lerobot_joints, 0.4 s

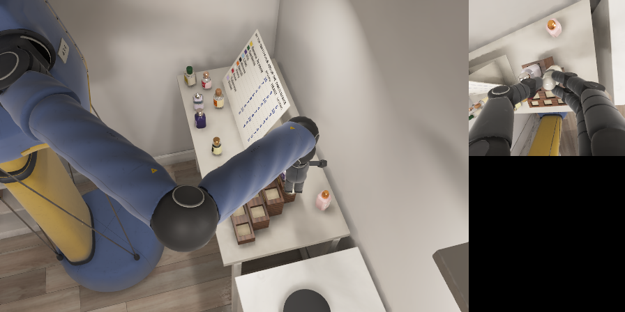R joints 105 59 -124 103 -54 8 -116, 758 -400 241, 12 23 -97, -33 -91 -26, 14, tips 0 -18 176, 15 18 178, -15 20 178. Torso joints 883. Base. Camera 383 -1058 1456, 14 54 -83, 97 -25 1
{"j1.pos": 104.9, "j2.pos": 59.0, "j3.pos": -123.7, "j4.pos": 103.1, "j5.pos": -53.9, "j6.pos": 7.8, "j7.pos": -116.3, "grip.pos": 9, "thumb_x.pos": 0.0, "thumb_y.pos": -18.0, "thumb_z.pos": 176.1, "index_x.pos": 15.2, "index_y.pos": 17.7, "index_z.pos": 177.8, "middle_x.pos": -15.2, "middle_y.pos": 19.9, "middle_z.pos": 177.6, "t1.pos": 883.0, "forward.pos": 0.0, "left.pos": 0.0, "turn_left.pos": 0.0}

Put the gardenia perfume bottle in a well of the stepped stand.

{"j1.pos": 103.8, "j2.pos": 62.9, "j3.pos": -122.9, "j4.pos": 110.8, "j5.pos": -53.5, "j6.pos": -0.2, "j7.pos": -102.3, "grip.pos": 0, "thumb_x.pos": 0.0, "thumb_y.pos": -8.5, "thumb_z.pos": 172.6, "index_x.pos": 15.2, "index_y.pos": 10.5, "index_z.pos": 175.1, "middle_x.pos": -15.2, "middle_y.pos": 13.5, "middle_z.pos": 175.6, "t1.pos": 884.9, "forward.pos": 0.0, "left.pos": 0.0, "turn_left.pos": 0.0}
